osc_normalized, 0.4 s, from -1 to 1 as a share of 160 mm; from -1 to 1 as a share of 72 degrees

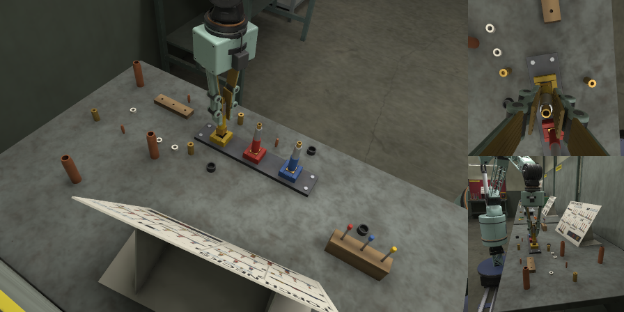R 172 -950 113, 0 1 -100, -85 53 0, 21. Base. Camera 789 -774 699, -63 -14 -76, -28 96 6

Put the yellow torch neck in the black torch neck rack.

[-0.006, 0.001, -0.016, 0.000, 0.000, 0.000, 0.99, 0.000, 0.000, 0.000]
